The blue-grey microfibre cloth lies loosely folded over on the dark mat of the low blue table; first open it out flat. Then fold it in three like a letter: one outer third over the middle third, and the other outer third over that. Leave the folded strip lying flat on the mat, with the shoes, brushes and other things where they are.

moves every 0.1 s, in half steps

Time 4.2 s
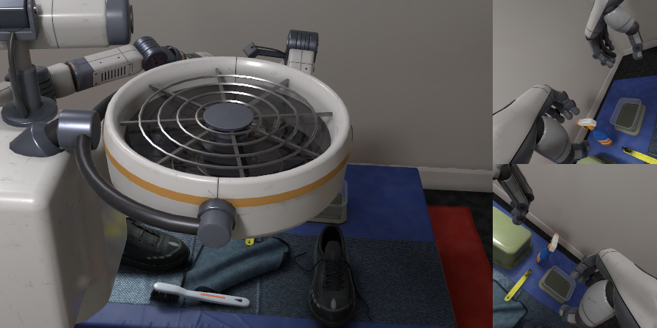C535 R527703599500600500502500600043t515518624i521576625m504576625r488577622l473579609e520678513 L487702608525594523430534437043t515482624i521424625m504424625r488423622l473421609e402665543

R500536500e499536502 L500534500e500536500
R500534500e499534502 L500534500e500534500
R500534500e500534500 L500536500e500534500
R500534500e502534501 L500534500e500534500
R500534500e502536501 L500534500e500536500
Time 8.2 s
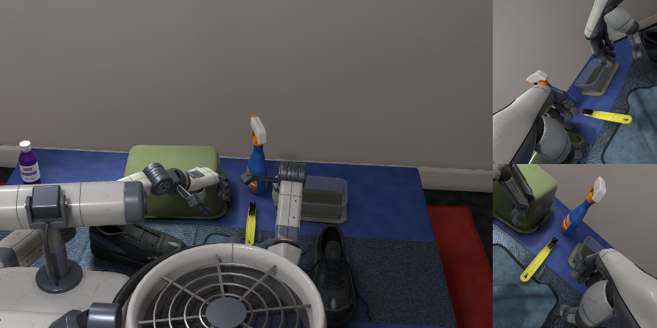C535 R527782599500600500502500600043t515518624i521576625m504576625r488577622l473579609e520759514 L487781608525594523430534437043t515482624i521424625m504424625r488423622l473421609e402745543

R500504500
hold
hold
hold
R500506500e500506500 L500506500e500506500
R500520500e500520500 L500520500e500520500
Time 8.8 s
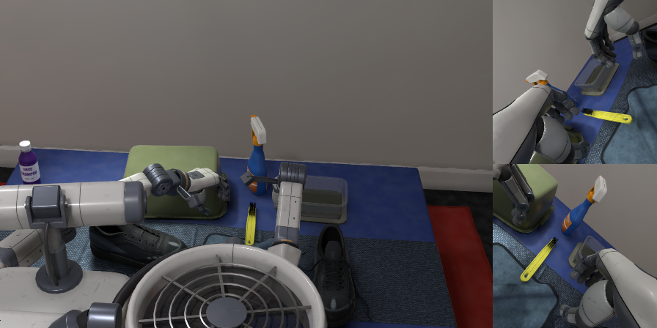C535 R527783599500600500502500600043t515518624i521576625m504576625r488577622l473579609e520759514 L487782608525594523430534437043t515482624i521424625m504424625r488423622l473421609e402746543

R500536500e500534500 L500536500e500534500
R500546500e500542500 L500546500e500542500
R500550500e500544497 L500550500e500546500
R500544500e500540500 L500544500e500542500
R500540500e500540500 L500540500e500540500
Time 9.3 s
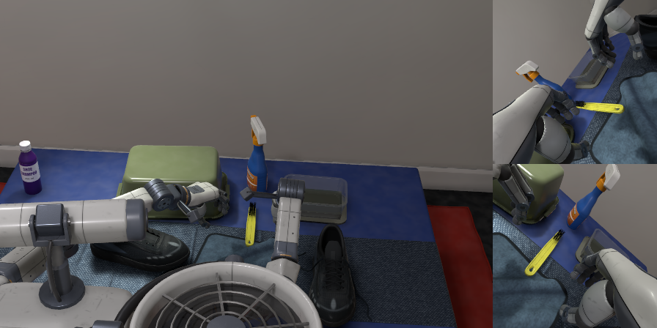C535 R527794599500600500502500600043t515518624i521576625m504576625r488577622l473579609e520770513 L487793608525594523430534437043t515482624i521424625m504424625r488423622l473421609e402757543

R500536500e500540500 L500538500e500538500
R500526500e500534503 L500526500e499534502
R500512500
hold
L500500500
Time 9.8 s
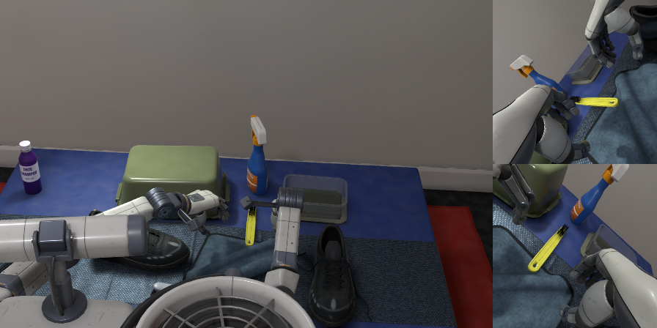C535 R527800599500600500502500600043t515518624i521576625m504576625r488577622l473579609e520777514 L487799608525594523430534437043t515482624i521424625m504424625r488423622l473421609e402763543

hold
hold
R503522502 L502518501501502498500
R505546504498502499500 L504536505502504497500e508510496
R505556504 L504542508502504497500
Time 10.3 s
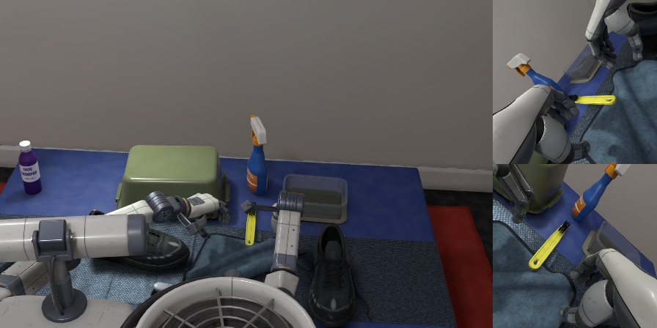C535 R528806599500600500502500600043t515517624i521576625m504576625r488577622l473579609e519779513 L487804608527594523430535438043t515482624i521424625m504424625r488423622l473421609e403765542

R506550502501504498500 L504538508504502498500
R506542502 L503538502
R502534501500500500500 L500532500501500498500
R500520500 L500518500
R498514499
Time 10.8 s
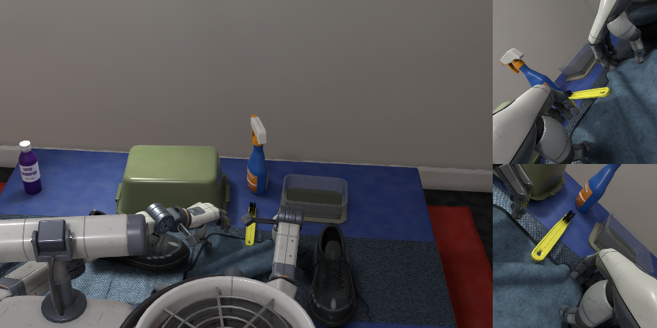C535 R529814600501600501504499600044t515517624i521575625m504576625r488577622l473579609e518782512 L488811609529593525430538440043t515482624i521424625m504424625r488423622l473421609e406768540

Lt500501501
hold
Ri500501501 L498514499499500502500
Rt500501501m500501501 L497512490490496510500
L496510479482492517500
Ri500502500 L495508474482490517500t502506501
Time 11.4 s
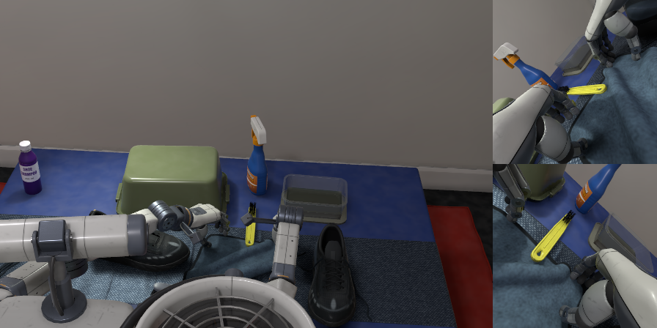C535 R529814600501600501504499600043t515517625i521575626m504575625r488577622l473579609e518782512 L487811608523595521429531437039t514478624i521424625m504424625r488423622l473421609e407766540

Rt499502500m500502501 L491508471484490518500t502507501
L491508471485490516500t502508501
Ri500502500 L493510470485490514500t502509501
L490510470485490514500t502510501
Ri500502500 L490510470486490512500t503511501
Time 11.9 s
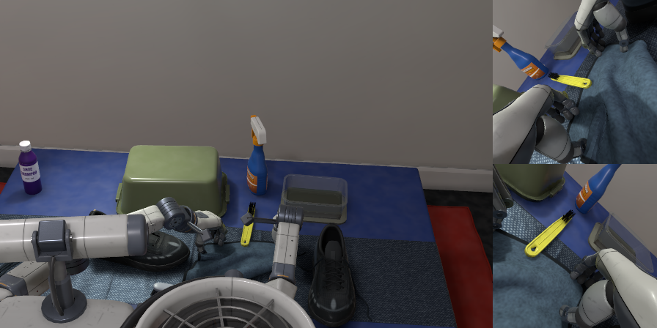C535 R529814600501600500504500600043t515517625i521576625m504576625r488577622l473579609e518782512 L484813599506600507433510426039t514478624i521424625m504424625r488423622l473421609e408763540

L494508481491494508500t503512501
Rm500502500 Lt502512500
Rt500502499 Lt502513500
Ri501502500 Lt501512500
Rm500502501
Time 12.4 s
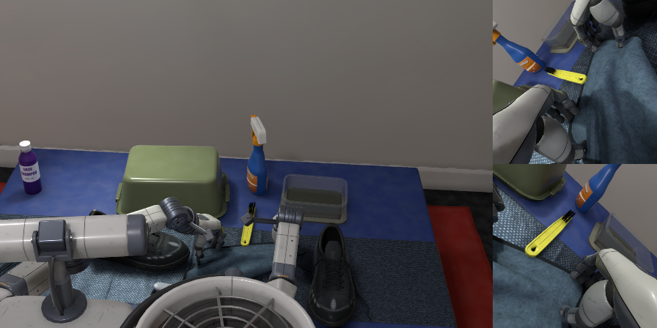C535 R529814600501600500504500600044t515517624i521576625m504576625r488577622l473579609e518782512 L484813596503600504435505425044t516482624i521424625m504424625r488423622l473421609e409763540

R500512500t500505500i500496500m500496501r500495500l500494500 Lt499500501i500504501m500505500r500505500l500506500
R498508499 L498508499t499497501
R498506496i500496500m500495500r500495500l500494500 L498508496t499496500i500504500m500505500r500505500l500506500
R499506494t500505500i500495500m500494499r500494500l500494500 Lt499495500i500507500m500505500r500505500l500506500
Rt500504500 L498508499t500495500m500505500r500505500
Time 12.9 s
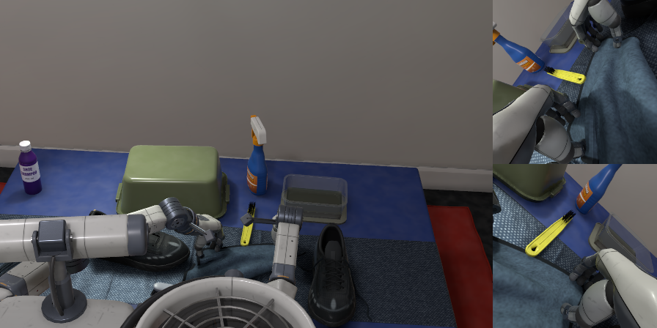C535 R528814600501600500504499600035t515521624i521571625m504572625r488569622l473570609e519782512 L483813596503600503434504425034t515479625i521430626m504431626r488431622l473430609e408763540

R499506494t500504500i500495500m500494500r500494500l500495500 L498508499499500502500i500506500m500505500r500505500l500505500
Rt500505500i500495500m500495500r500494500l500495500 L498508499t500494500i500507500m500506500r500505500l500505500
R501506496t501505500i500495500m500495500r500494500 L498508499t500494500i500507500m500506500r500505500
R499506494t501506500i500494500m500494500r500494500l500496500 L497508498499500502500t500493499i500508499m500506499r500505500l500504500
Rt501506500i500494500m500494500r500494500l500496500 Lt501497499i500509499m500506499r500505500l500504500
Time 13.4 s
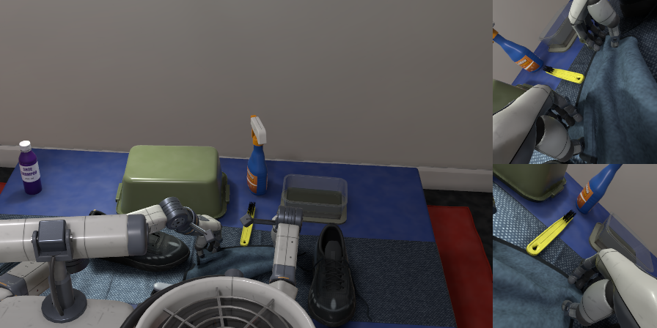C535 R528814599501600501504499600024t514526625i521565626m504565626r488560622l472563609e519782511 L483813595501600502434502425023t514475625i521439626m504437626r488438622l472437609e408762540

R501506496t501506500i500494500m500494500r500494500l500496500 L500508497i500508499m500507499r500505500l500504500
R499508494t500507499i500493499m500494499r500494500l500496500 L498508496i500508500r500505500l500504500
R500508493t500507499i499492499m500493499r500494500l500496500 L498508496497500500500i500508499m500506499r500506500l500504500
Rt500507499i499493499m500494499r500494500l500496500 L498510496496500502500i500504498m500507499r500506500l500504500
R502506494i500494500m500494500r500494499l500496500 L499510494m500505500r500506500l500504500
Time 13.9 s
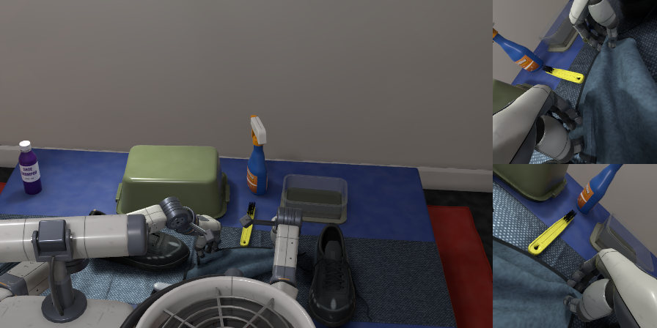C535 R528814598500600501503499600010t515533624i521557626m504558625r487551622l472557609e519783510 L483813595501600502434502425016t515474624i522442627m504444626r488447622l472443609e408762540

Rt500505500i500494500m500495500l500496500 L498510493m500505500r500506500l500504500
R500504493t500505500i500493499m500494500r500497500l500496500 L498506493498500503500m500506499r500505500l500504500
R500496490t500505500i500491498m500494499l500495500 L497498490t500496500i499503499m500503499r500501499l500504500
R498486489t500506500i500492498m500493499l501495500 L496488489t501490499i499505499m500504498
R498480489t500507499m500493499 L496478489t501485497i499508498m501504498r500500499l501502500
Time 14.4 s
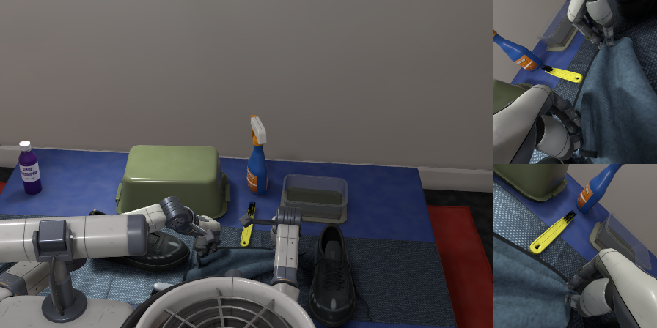C535 R527813596500600500504500600002t515535625i522552626m504552626r487547622l472550609e520783509 L483812593500600501434501425007t515469624i521446625m504448625r488452621l472449609e407762541

R499480492t501508498i499494498m500497499 L498478493t501487496i500508497m501504498r500501500l501502500
R501488496t501515495i498491496m501495497 L500488497t501491497i500506498m500504499
Rt502521493i498488495m501494496 L498498499497500500500t499502502i500501501m499502501
Rm501494497 Lt499502503m500502502l500501500
L501500498500500500500t499500502i500502500m500501501
